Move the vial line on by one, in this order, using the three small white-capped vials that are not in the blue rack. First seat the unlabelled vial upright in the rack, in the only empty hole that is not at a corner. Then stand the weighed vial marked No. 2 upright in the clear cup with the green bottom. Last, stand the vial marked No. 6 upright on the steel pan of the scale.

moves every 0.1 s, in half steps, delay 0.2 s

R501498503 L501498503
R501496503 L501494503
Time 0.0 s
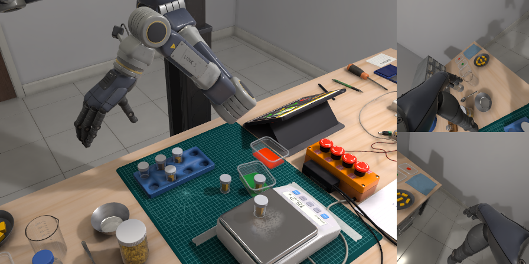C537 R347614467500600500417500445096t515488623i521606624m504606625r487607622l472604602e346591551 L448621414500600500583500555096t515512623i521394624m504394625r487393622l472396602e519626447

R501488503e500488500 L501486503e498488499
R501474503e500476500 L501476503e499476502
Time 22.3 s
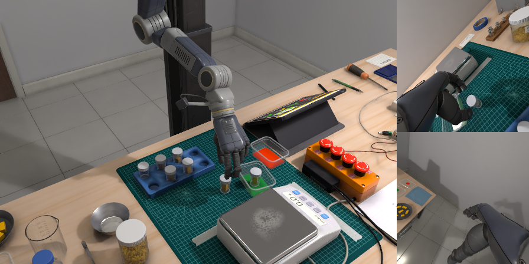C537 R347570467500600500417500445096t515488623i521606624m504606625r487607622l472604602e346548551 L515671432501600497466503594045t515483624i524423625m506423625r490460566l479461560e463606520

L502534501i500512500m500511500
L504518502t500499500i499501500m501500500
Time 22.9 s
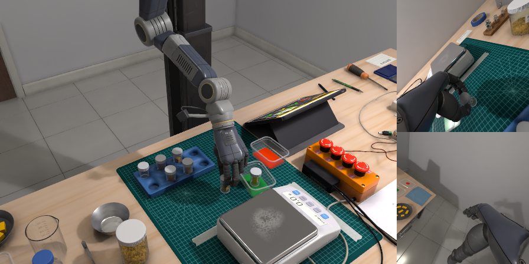C537 R347570467500600500417500445096t515488623i521606624m504606625r487607622l472604602e346548551 L515678432501600497466503594026t515473624i524432625m506431624r490460565l479461559e465606519

Li499506499m500505499r500500497l501499498
L501496503l501499498
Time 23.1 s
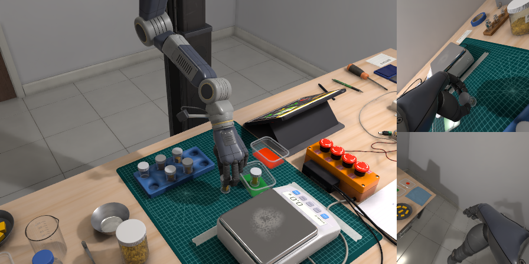C537 R347571467500600501417500445096t515488623i521606624m504606625r487607622l472604602e346548551 L515678432501600497466503594025t515472624i524433625m506431624r490460563l479461557e465606519

L501484503r500500497l501499498
L502466501r500500497l500500498
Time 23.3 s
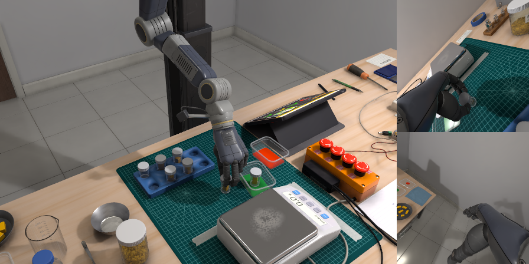C537 R347570467500600501417500445096t515488623i521606624m504606625r487607622l472604602e346548551 L515678432501600497466503594025t515473624i524433625m506432625r490460561l479460555e465606519

L503444499
L504428497r500499497l500500498
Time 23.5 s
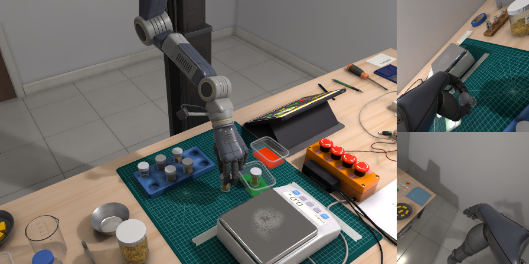C537 R347570467500600501417500445096t515488623i521606624m504606625r487607622l472604602e346548551 L515674432501600497466503594025t515473624i524433625m506432625r490460560l479460554e464606520

L509416489
L515412472
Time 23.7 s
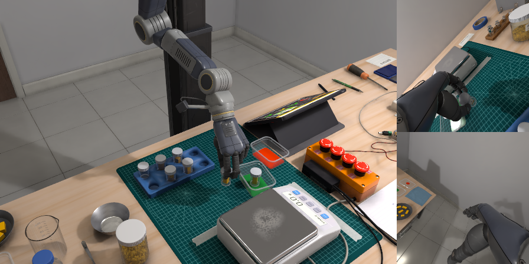C537 R347570467500600501417500445096t515488623i521606624m504606625r487607622l472604602e346548551 L515667432501600497466504594025t515473624i524433625m506432625r490459558l479460553e464605521

L524426447t501488497r499499499l500499499
L534446430m500505499l500499499
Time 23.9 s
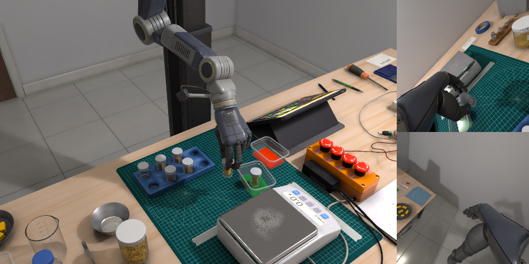C537 R347570467500600500417500445096t515488623i521606624m504606625r487607622l472604602e346548551 L517657429502600497466504594025t515473624i524433625m506432625r490459557l479460552e464607518

L541470417t501486496i499507498m500507498r500499499
L543490410r500499499
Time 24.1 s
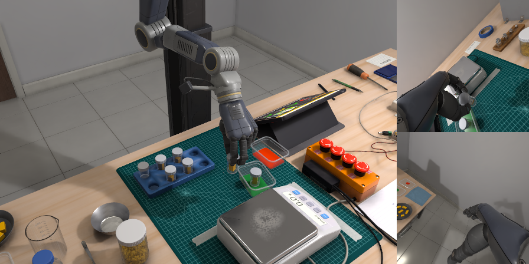C537 R347570467500600500417500445096t515488623i521606624m504606625r487607622l472604602e346548551 L520651421501600497466504594025t515472624i524433625m506432625r490458557l478459552e467610509

L542500407
L542502411
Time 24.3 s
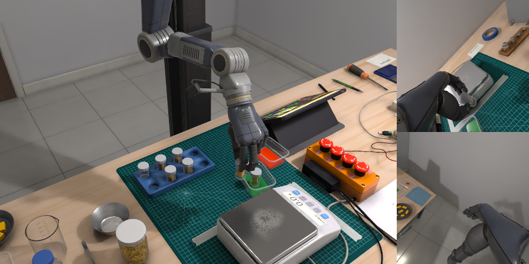C537 R347570467500600500417500445096t515488623i521606624m504606625r487607622l472604602e346548551 L525649411501600497466503594024t515472624i524434625m506432625r490458556l478459551e470613497

L539506421
L534510434
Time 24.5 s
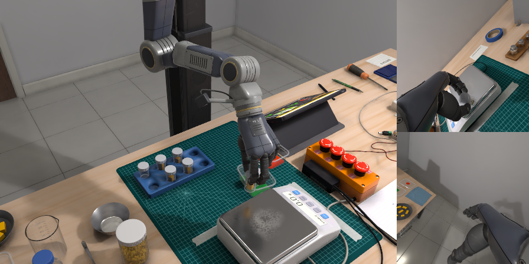C537 R347570466500600501417500445096t515488623i521606624m504606625r487607622l472604602e346548551 L530650401501600497466503594024t515472624i524434625m506432625r490458556l478458551e473613485

L523516453e520494456
L515516472
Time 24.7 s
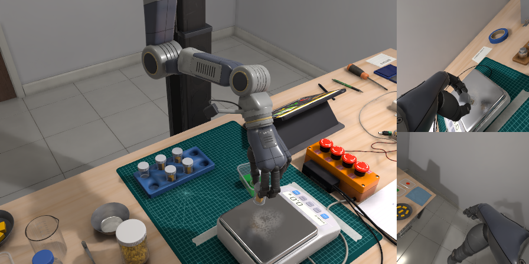C537 R347570466500600501417500445096t515488623i521606624m504606625r487607622l472604602e346548551 L534651393501600497467503594024t515472624i524434625m506432625r490458556l478458551e475612476

L508510490
hold
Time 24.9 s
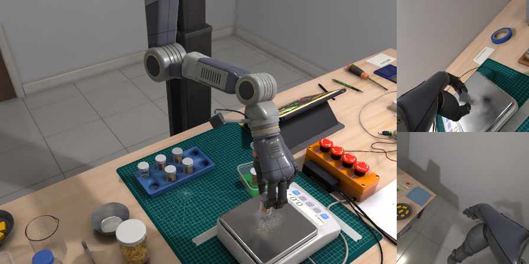C537 R347571466500600501417500445096t515488623i521606624m504606625r487607622l472604602e346548551 L536653389501600497466503594024t515472624i524434625m506432625r490458556l478458551e477612473

hold
hold
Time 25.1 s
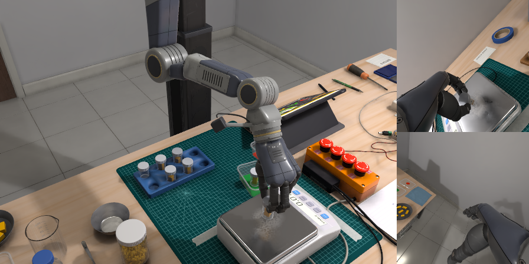C537 R347570467500600501417500445096t515488623i521606624m504606625r487607622l472604602e346548551 L536654389501600497466503594024t515472624i524434625m506432625r490458556l478458551e477612473

hold
L500510500
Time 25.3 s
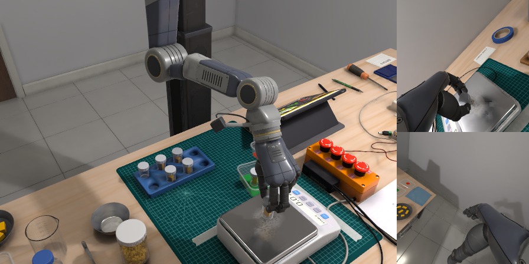C537 R347570467500600501417500445096t515488623i521606624m504606625r487607622l472604602e346548551 L536654389501600497466503594024t515472624i524434625m506432625r490458556l478458551e477612473

L499520502
L499520502
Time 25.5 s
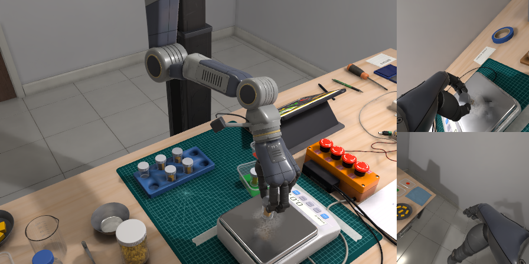C537 R347570467500600501417500445096t515488623i521606624m504606625r487607622l472604602e346548551 L536655389501600497466503594024t515472624i524434625m506432625r490458556l478458551e477612473

L501514503t500490498i499505499m500505498
L501506503t500497500i500502500m500502500
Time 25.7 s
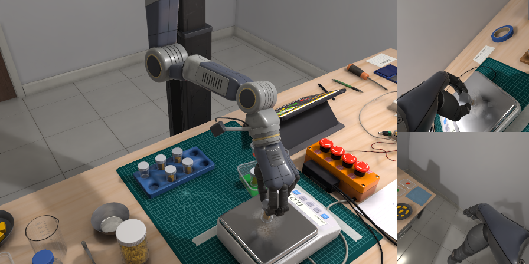C537 R347570466500600501417500445096t515488623i521606624m504606625r487607622l472604602e346548551 L536657389501600497466503594024t515472624i524434625m506432625r490458556l478458551e477612473

Lt500501500i500499500m500499500
Lt500502500i500498500m500498500
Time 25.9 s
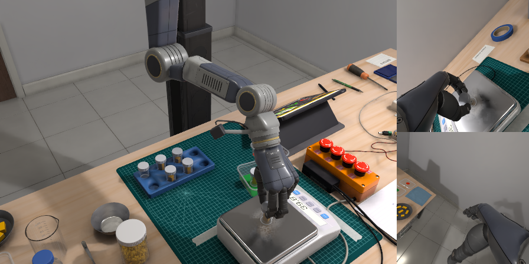C537 R347570467500600501417500445096t515488623i521606624m504606625r487607622l472604602e346548551 L536658389501600497466503594025t515473624i524433625m506432625r490458556l478458551e477612473

Lt500503500i500496500m500496500
Lt500504500i500496500m500496500
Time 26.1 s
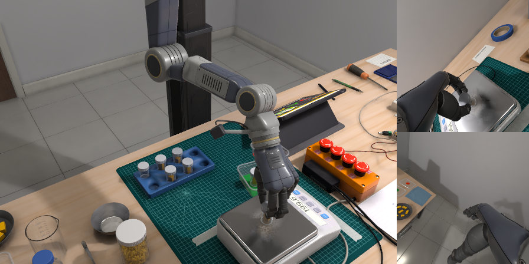C537 R347570467500600501417500445096t515488623i521606624m504606625r487607622l472604602e346548551 L536658389501600497466503594028t515474624i524432625m506431625r490458556l478458551e477612473

Lr500500501
Lt500503500i500498500m500499500r500502503l500501504
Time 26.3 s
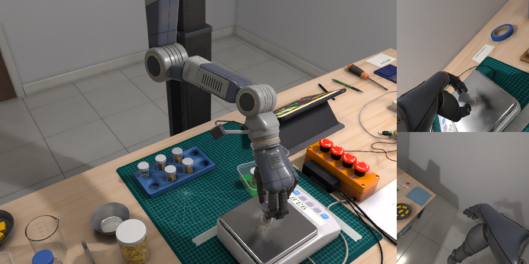C537 R347571466500600501417500445096t515488623i521606624m504606625r487607622l472604602e346548551 L536658389501600497466503594032t515476624i524430625m507428625r490458556l478458551e477612473

L501498503i500498500r500502506l500501503
Lt500502500r500501504l501503504
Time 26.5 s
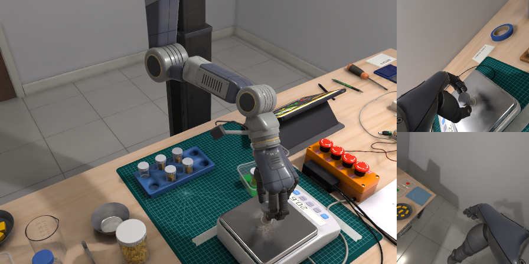C537 R347570466500600501417500445096t515488623i521606624m504606625r487607622l472604602e346548551 L536658389501600497466503594035t515478624i524428625m507427625r490458557l478459552e477612473

Lr500500503l501502503
Lr500500502l501501503
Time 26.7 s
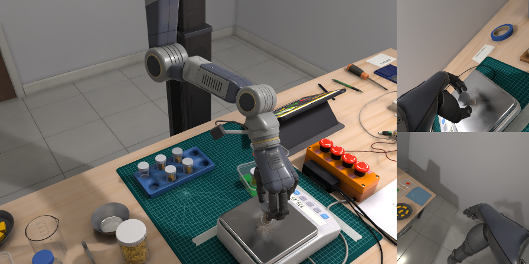C537 R347570467500600501417500445096t515488623i521606624m504606625r487607622l472604602e346548551 L536658389501600497466503594037t515479624i524427625m507427625r490460561l478460555e477612473

Lr500500502
Lr500500502l500500502
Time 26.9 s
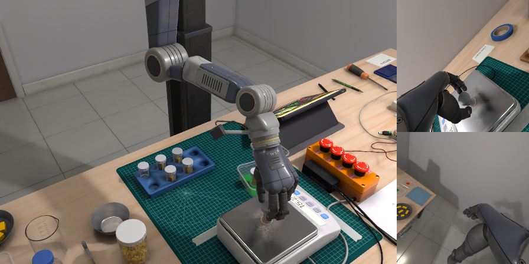C537 R347570467500600501417500445096t515488623i521606624m504606625r487607622l472604602e346548551 L536658389501600497466503594038t515479624i524427625m507427625r490459562l479461557e477612473

Lr500500502l500500502
L501494503t500504500i500496500m500496500r500500502
L501480503t500513500i500488500m500487500r500500502
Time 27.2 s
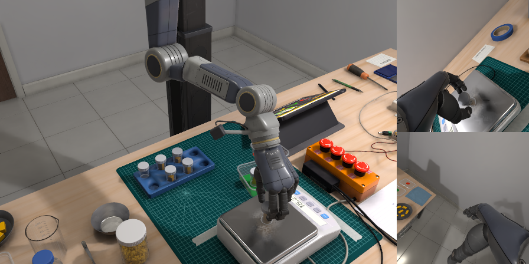C537 R347570466500600501417500445096t515488623i521606624m504606625r487607622l472604602e346548551 L536658389501600497466503594038t515479624i524427625m507427625r490459564l479461558e477612473

L501460503t501521500i500480500m500479500
L497436505t501523500i500475500m500475500
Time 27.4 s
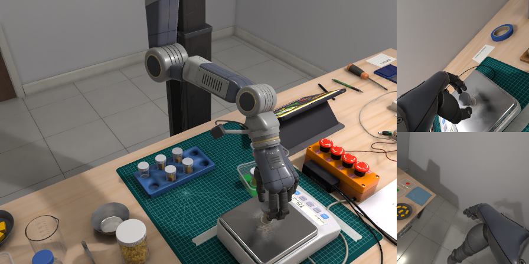C537 R347570466500600501417500445096t515488623i521606624m504606625r487607622l472604602e346548551 L536657389501600497466503594046t514483624i524422626m507423625r490459565l479461559e477612473

L493420512t501521499i500479499m500478500
L482420536t500514498i500488498
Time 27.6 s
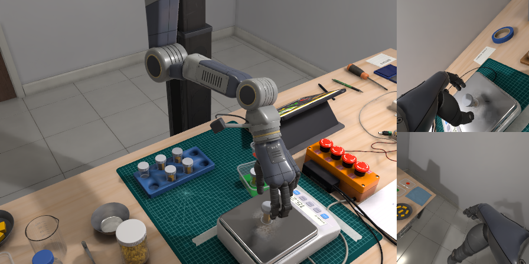C537 R347570466500600501417500445096t515488623i521606624m504606625r487607622l472604602e346548551 L535650389501600497466504594077t515498625i524406626m507407625r490459566l479461559e477612473

L468428558
L462448568
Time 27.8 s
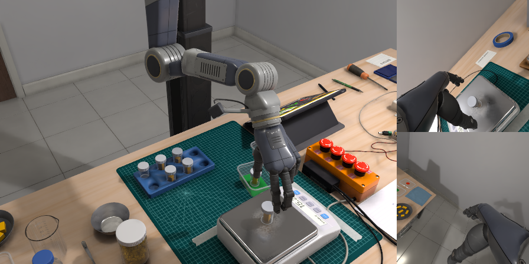C537 R347571466500600501417500445096t515488623i521606624m504606625r487607622l472604602e346548551 L533641392502600497466504594096t515510624i524396625m507395625r490459566l479461559e477612474

L462466568
L469480556
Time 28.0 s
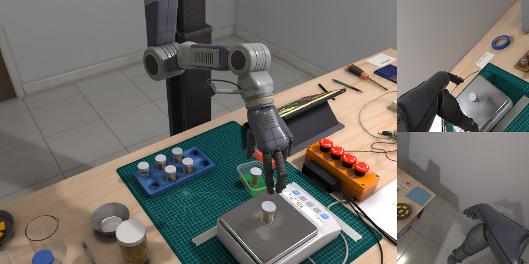C537 R347571467500600501417500445096t515488623i521606624m504606625r487607622l472604602e346548551 L529635399502600496466504594096t515512623i524398625m507394625r490459566l479461559e475613480

L478490540
L490496522
